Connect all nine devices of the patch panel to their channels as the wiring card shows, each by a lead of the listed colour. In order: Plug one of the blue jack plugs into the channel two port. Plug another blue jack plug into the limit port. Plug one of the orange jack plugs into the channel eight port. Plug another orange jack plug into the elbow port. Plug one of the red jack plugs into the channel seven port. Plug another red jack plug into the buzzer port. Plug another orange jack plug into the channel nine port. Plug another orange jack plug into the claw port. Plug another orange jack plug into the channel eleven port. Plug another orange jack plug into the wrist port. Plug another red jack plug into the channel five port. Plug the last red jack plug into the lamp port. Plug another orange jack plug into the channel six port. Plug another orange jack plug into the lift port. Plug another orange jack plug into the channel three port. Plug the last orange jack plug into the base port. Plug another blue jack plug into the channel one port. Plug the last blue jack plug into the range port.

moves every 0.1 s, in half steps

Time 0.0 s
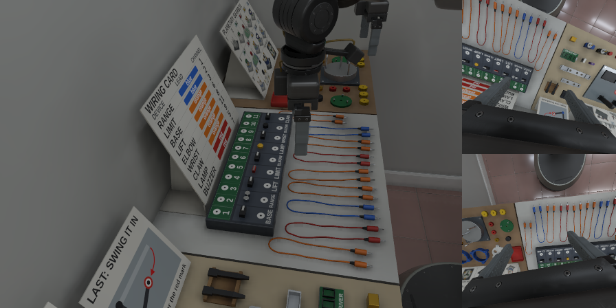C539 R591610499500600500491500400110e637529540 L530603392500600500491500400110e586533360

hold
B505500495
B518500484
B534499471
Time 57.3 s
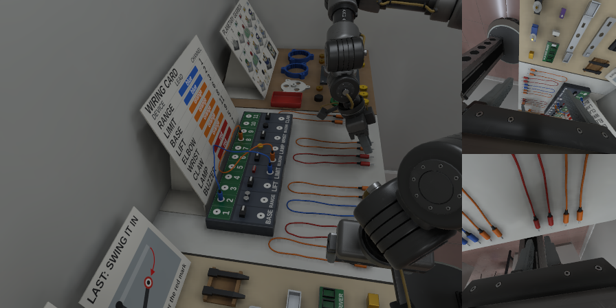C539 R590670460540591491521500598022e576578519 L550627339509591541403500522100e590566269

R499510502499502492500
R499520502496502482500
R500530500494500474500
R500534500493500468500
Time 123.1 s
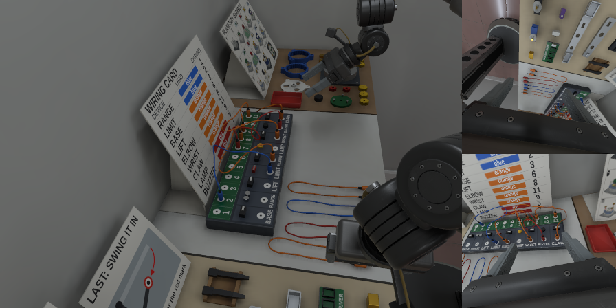C539 R550637500422563506509502600096e603552545 L550627339509591541403500522100e590566269

R528444532499534474500e509342394 L508510516500512500460
R531450529497534473500e530392438 L516518529500520500460
R529458528494534474500e536442481 L522528542500528500460
R529466528493532475500e534476507 L523532553500534500460
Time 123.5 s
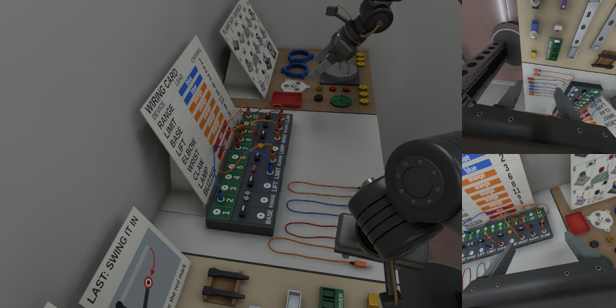C539 R557627506438575521533501595100e608529533 L553630344515591539406500535056e586564272

R530470526492532477500e531490519 L524536556500538500466e450492536
R530476524489532477500e528490515 L525536555500538500500e445500539
R529480521489532477500e529486508 L526538553501538498500
R529484518488532479500 L526538553503538500500
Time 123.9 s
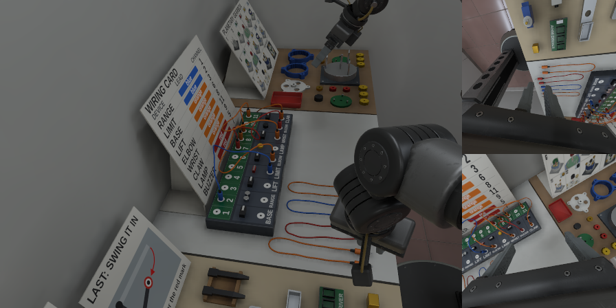C539 R563622511457586527553500585100e614527536 L558638356526591533420501560022e574563281

R530490516485532480500 L528536554502538501500
R531494519484532481500 L527536556502538501500
R531500519484530481500 L525536555500538500500
R530504516483530483500 L523536553500538500500
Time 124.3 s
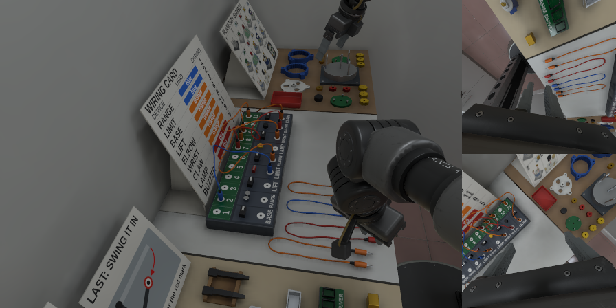C539 R570620514475594525571500570100e619527540 L563646367534591525440500580022e561562294

R530506516482530484500 L523536553500538500500e442500582
R530506516482532484500 L526538553500538500500e445504588
R528508515480530486500 L526538553500538500500e449510586
R528508515478530487500 L525538552502538501500e455514591
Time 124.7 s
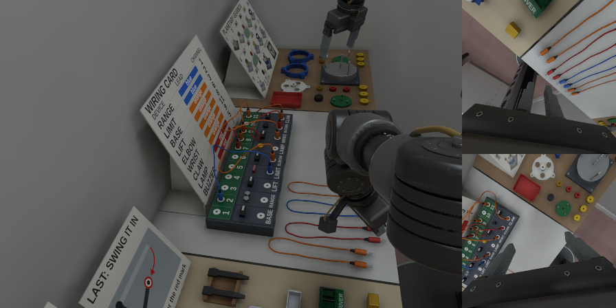C539 R576622518490598515585500552100e624530546 L568654378540591514465501594022e549563312

R530508514478530489500 L523536553502538501500
R528508512478530489500 L523536553500538500500
R528508512478530489500 L523536553500538500500
R525508513477532491500 L523536551500536500500
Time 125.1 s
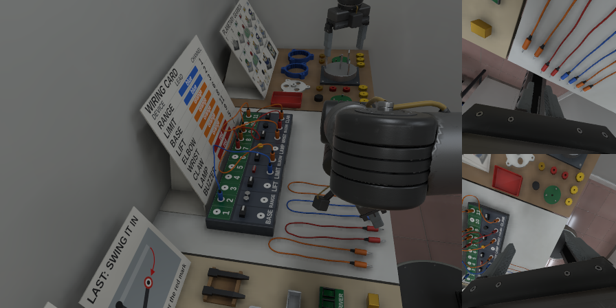C539 R582623521500600500595500532100e631536554 L573662390542591503493500600022e541567334

R525508513477530494500 L520534548500534500500
R525506513476530495500e548552544 L519532543500532500500
R524506512475530497500 L516524533503524500500
R524506512477530498500 L509514521502516501500
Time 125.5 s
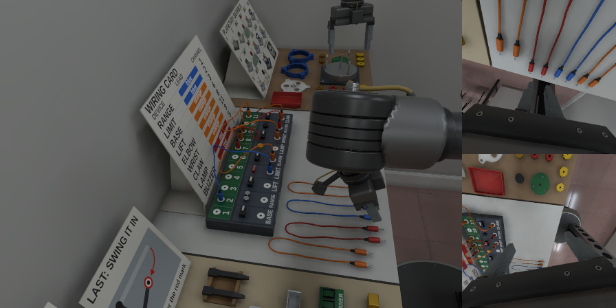C539 R587625523502598482600500510100e641546562 L577669399542590493515500599022e538572351

R524504512477530498500 L503506510
R522504511477530501500 L502502501500502500500
R519506511476528503500
R517506510480524503500
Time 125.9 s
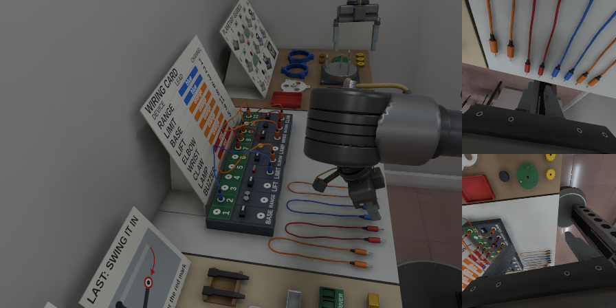C539 R591626526496594465599500488100e654558569 L578670400542591492519500598022e538573354

R513504509484520501500
R509502504490514500500
hold
hold
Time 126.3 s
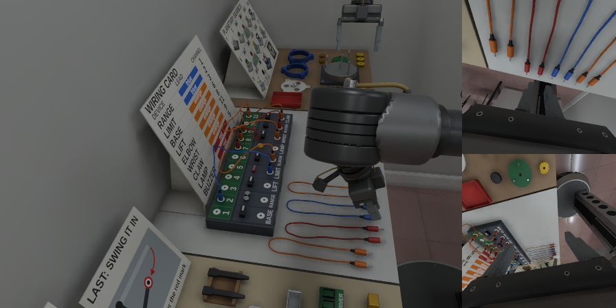C539 R593627527491591459597500478100e660564571 L578670400542591492519500598022e538573354

R500498500500500500500
hold
R500500500 L500504500500500497500
L500512500498500489500
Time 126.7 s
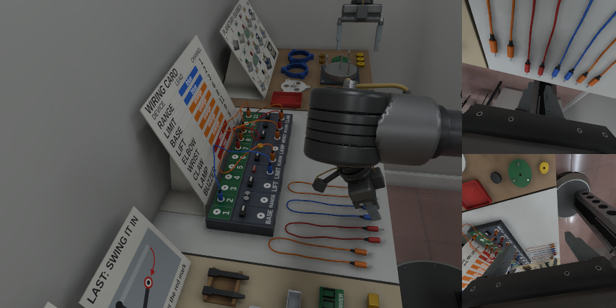C539 R593626527491591459597500477100e660564571 L578670400542590492519500598022e538573354

L500522500497498480500
L497532500495498472500e495540511
L497536498495498469500e497542518
L498534499495498472500
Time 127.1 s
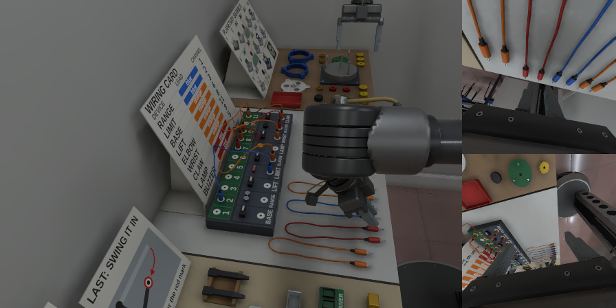C539 R593626527491591459597500478100e660564571 L577676400558581490518500598022e538580356

L498530499496498478500
L498530499496500488500
L500528500499500494500
L500516500
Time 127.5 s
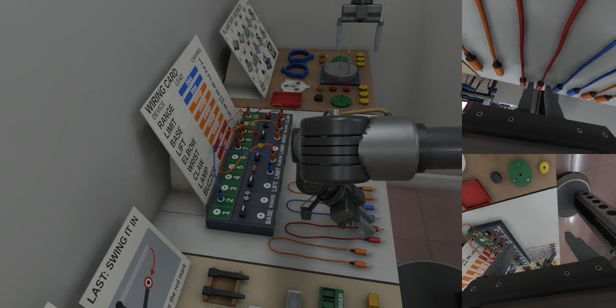C539 R593627527491591459597500478100e660564571 L577682400567573488517500599022e538588360

hold
L500500500499500502478
hold
hold
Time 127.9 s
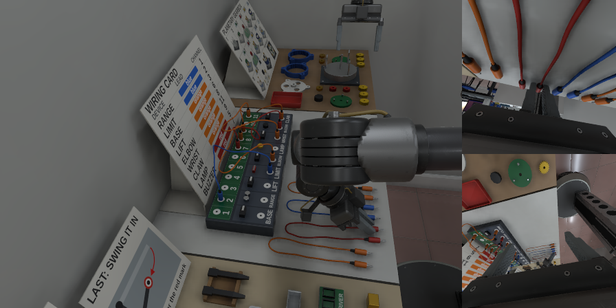C539 R593627527491591459597500478100e660564571 L577683400567574488517500599012e538588360

hold
L500498500
L498484499502504504500
L497466498502510511500
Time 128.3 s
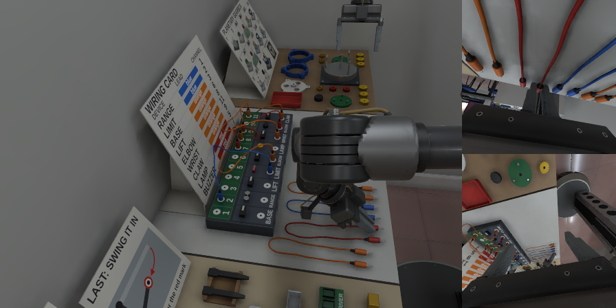C539 R593627527491591459597500478100e660564571 L577681400565575488519500598012e538587360

L492450501504516518500
L485442507505520521500
L471440514507522522500
L458440522509524526500
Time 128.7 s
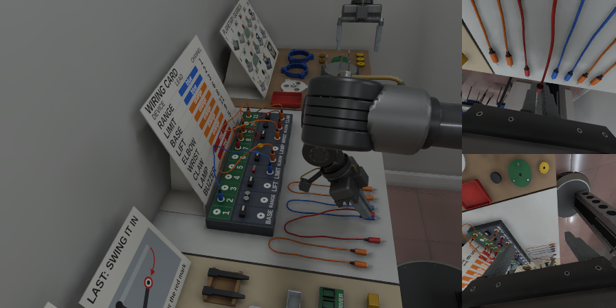C539 R593627527491591459597500478100e660564571 L572669402550585483533500594012e539573362

L450442529510524527500
L446444531511524525500
L445448532513524524500
L445454532514526525500e523436519
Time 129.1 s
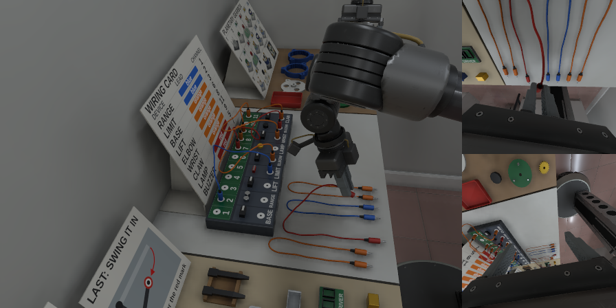C539 R593627527491591459597500478100e660564571 L561657409530594483550500587012e543558367

L444460534516526526500
L444466534517524524500
L443472536518524523500
L443478536518526523500
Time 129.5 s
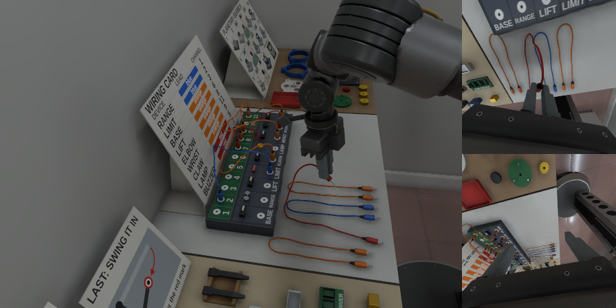C539 R593627527491591459597500478100e660564571 L548650416510599492565500576012e546549369

L446484535519526521500
L447488536519524521500
L446488538522524521500
L446490538523524519500
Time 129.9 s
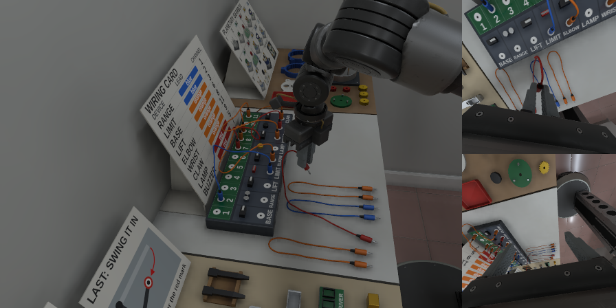C539 R593627527491591459597500478100e660564571 L537648424495600506578500563012e547547367

L446494538524524517500e495504477
L447498536526524516500e493510475
L448498539526526516500
L451500539527526514500
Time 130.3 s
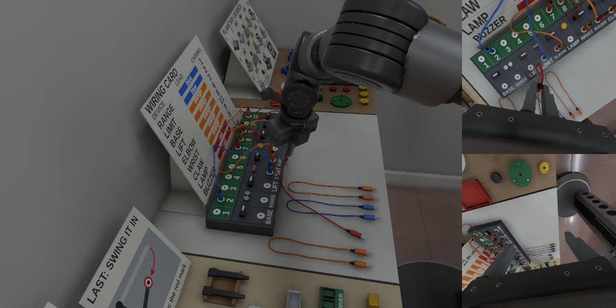C539 R593627527491591459597500478100e660564571 L526647432487596525588500547012e546549362

L449500540527524514500
L450502536528524512500
L452500537527524510500
L453500538529524508500
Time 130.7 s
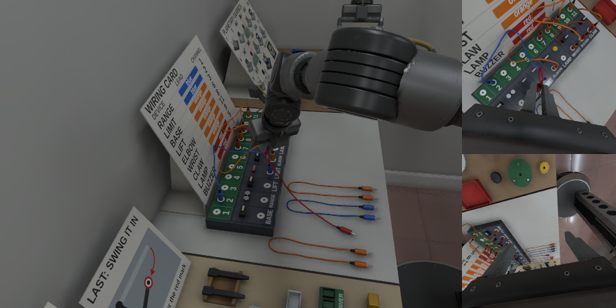C539 R593626527491591459597500478100e660564571 L516647440486588545595500531012e542556356

L452500540529526508500
L452500540530526506500
L456498538529524504500
L461498534528522502500
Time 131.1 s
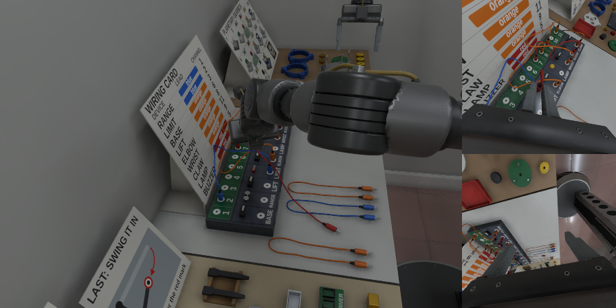C539 R593627527491591459597500478100e660564571 L506647448492576564599500513012e539567352

L470498525522518503500
L477500518516512502500
L487498511509506501500
L495500507504502501500
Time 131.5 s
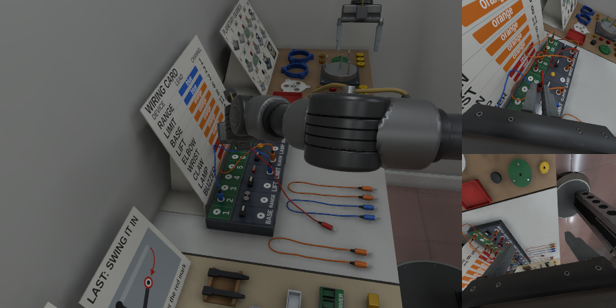C539 R593627527491591459597500478100e660564571 L501647452497570572600500505012e538574353

hold
hold
hold
hold
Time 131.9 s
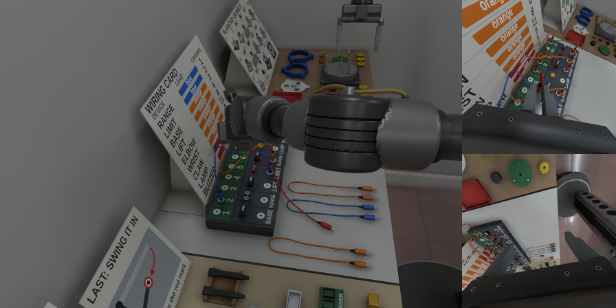C539 R593627527491591459597500478100e660564571 L501647452497569572600500505012e538574353

hold
L481506509
L463516518
L458540522
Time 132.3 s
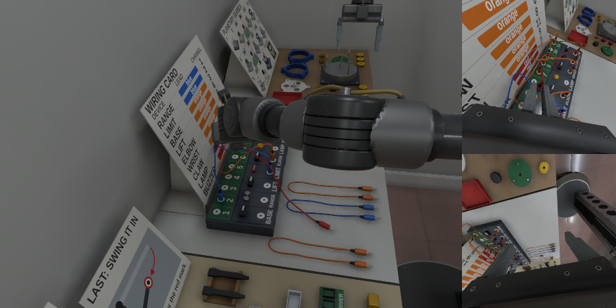C539 R593626527491591459597500478100e660564571 L497649454497569572600500504012e538576356

L463558521
L479568512
L492566501
L500556497
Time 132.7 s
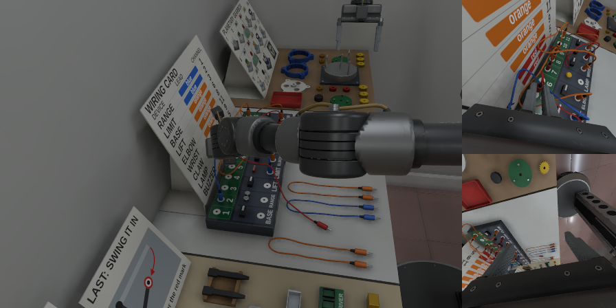C539 R593627527491591459597500478100e660564571 L493663456497569572600500505012e538587364

L501542498
L500528500
L500518500
L500514500
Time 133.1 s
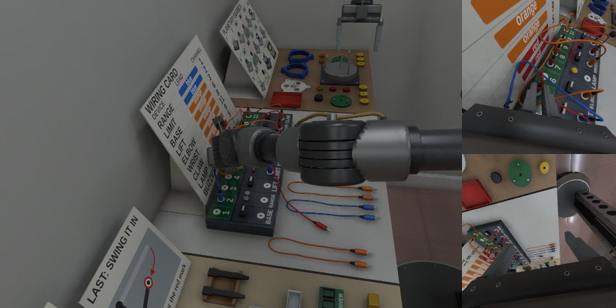C539 R593627527491591459597500478100e660564571 L493669456497569572600500505012e538592365

L503516500
L501522498
L500526500
L498528499
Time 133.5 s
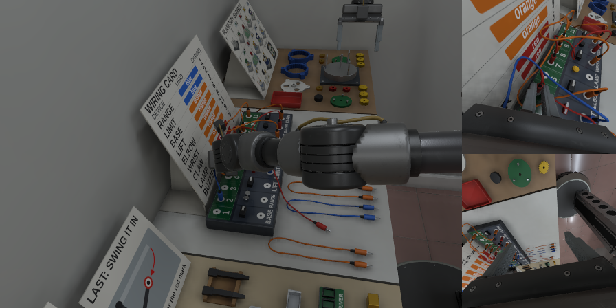C539 R594626527491591459597500478100e660564571 L493671456496568573600500505012e539595366

L500532497
L500534497
hold
hold
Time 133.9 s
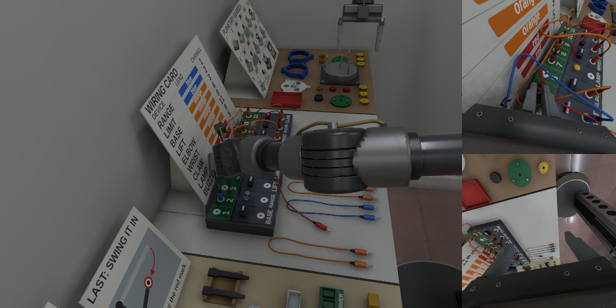C539 R594626527491591459597500478100e660564571 L493672456496568574600501504012e539597365

L500510500
L500500500
L500496500
hold
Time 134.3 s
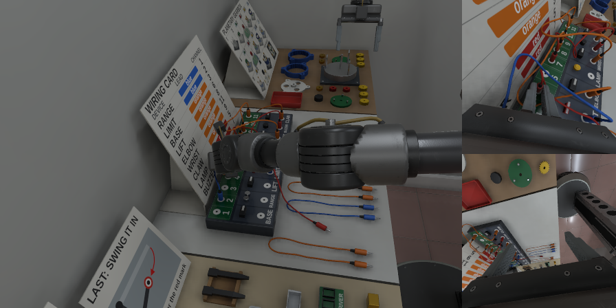C539 R593627527491591459597500478100e660564571 L493672456497569572600500505011e539595366

hold
L500502500
L500506500500500500514
L500508500
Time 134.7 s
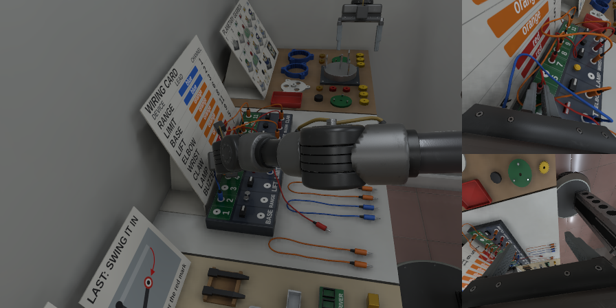C539 R593626527491591459597500478100e660564571 L493672456497569572600500505011e539595366

hold
hold
hold
hold
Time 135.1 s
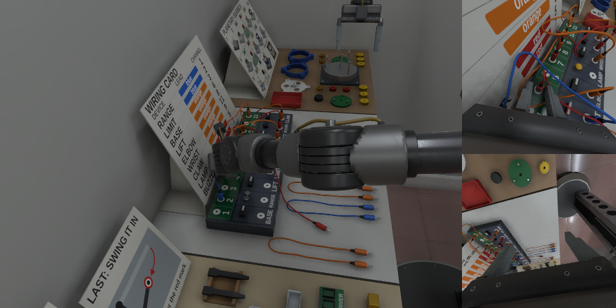C539 R593627527491591459597500478100e660564571 L493673456497570572600500505025e539596366

L501494496
L500476483
L500454468
L501434450e494436439
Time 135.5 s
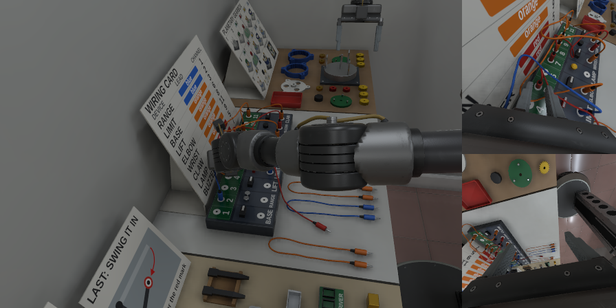C539 R593627527491591459597500478100e660564571 L493667452496570572600500505025e538592362

L505424435e495426428
L512424428496498499500
L523434430488492499500
L535454447480484498500
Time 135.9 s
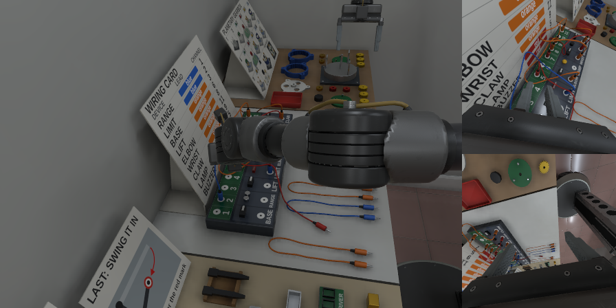C539 R593626527491591459597500478100e660564571 L496652437493573568600501509025e538576347

L549478461473480496497
L556492469470478494500e510450497
L556494469469476492500e508458506
L555494470469476492500e509456519
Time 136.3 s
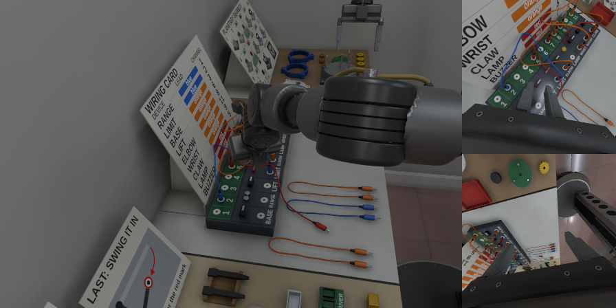C539 R593627527491591459597500478100e660564571 L507650431487586550597500526022e540564344

L556496469470476491500e511452530
L558498470470476491500
L560500471469476488500
L560506471470476486500
